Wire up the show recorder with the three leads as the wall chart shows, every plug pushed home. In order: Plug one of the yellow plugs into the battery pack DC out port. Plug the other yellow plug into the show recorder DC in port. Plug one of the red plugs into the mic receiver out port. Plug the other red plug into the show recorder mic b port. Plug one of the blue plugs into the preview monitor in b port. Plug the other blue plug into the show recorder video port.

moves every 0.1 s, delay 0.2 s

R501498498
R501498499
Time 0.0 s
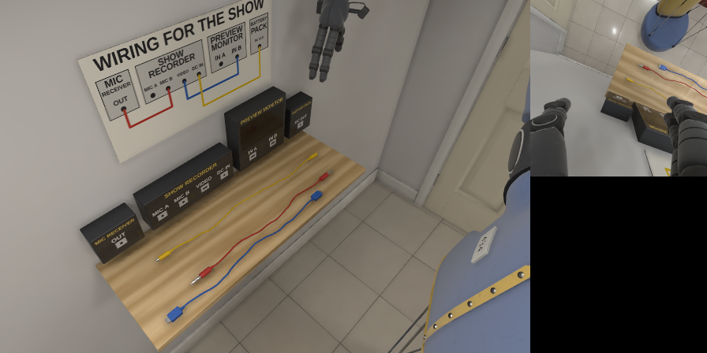C546 R546624490500600500457500410152t500408677i515590678m485590678e652509465

R502499500 B500501501
R504499501 B500503501
R505498502 B501504501
R506498503 B501505502
R507498505500501500500 B501507503
R509498507 B501508503
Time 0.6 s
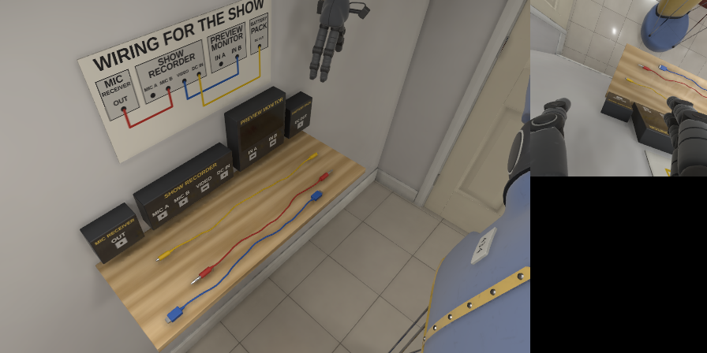C546 R547624490500600500457500410152t500408677i515590678m485590678e652510464

R510498508501501500500 B501509503
R512499509501501500500 B501510504
R513498510 B501511505
R513498512500501500500 B501512505
R514498512 B501513505
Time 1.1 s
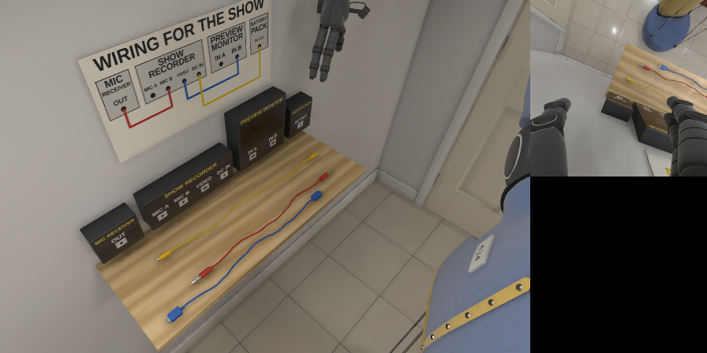C546 R547624490500600500457500410152t500408677i515590678m485590678e651511460

R516499513500501500500 B502514506
R516499514501502499500 B502515506
R516498514501502499500 B502516506
R517498514 B502516506
R518498515500501500500 B502516507
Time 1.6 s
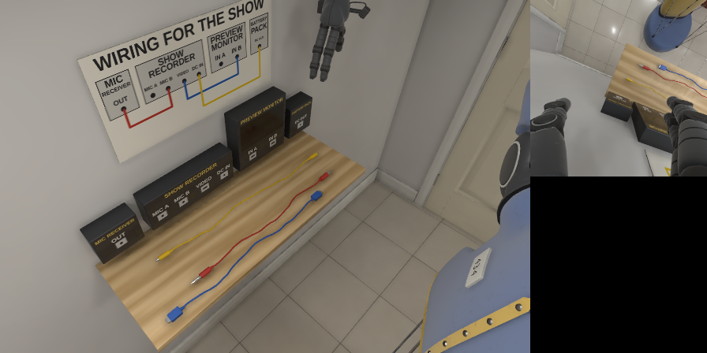C546 R547625491500600500456500410152t500408677i515590678m485590678e650513454

R519498517 B502517507
R519499517501502500500 B502517506
R519499516 B502517506
R519498516501502499500 B502517507
R518498516 B502517507
